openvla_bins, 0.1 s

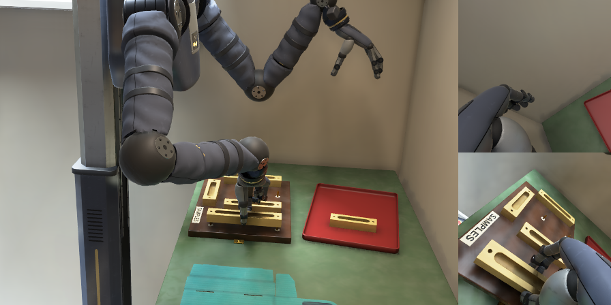R 37 150 1415, -3 94 34, 8 -34 94, 29, tips 15 25 124, 24 68 125, 7 68 125, -11 42 56, -22 42 51. L 349 -219 1633, -4 94 35, -100 -6 7, 96, tips 15 12 123, 21 -106 124, 4 -106 125, -13 -107 122, -28 -104 102. Camera 683, 4 -94 -35

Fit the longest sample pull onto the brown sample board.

128 130 129 128 128 128 37 128 128 128 128 128 128 128 128 128 128 128 128 128 128 128 128 128 128 128 128 128 255 128 128 128 128 128 128 128 128 128 128 128 128 128 128 128
